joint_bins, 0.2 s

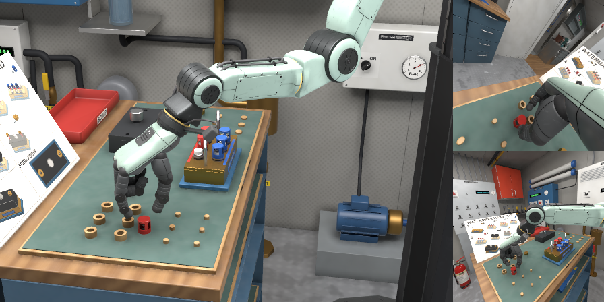R joints -28 24 72 -11 -61 18, 678 306 65, 1 1 -100, 97 22 1, 22, tips 19 28 148, 20 85 150, 8 52 90, -13 48 80. Torso joints 820. Base. Camera 672 1443 720, -12 -90 -43, -99 13 1

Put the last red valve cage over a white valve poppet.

128 128 119 126 136 130 35 128 131 128 129 124 128 128 128 128 128 128 128 128 128 128 128
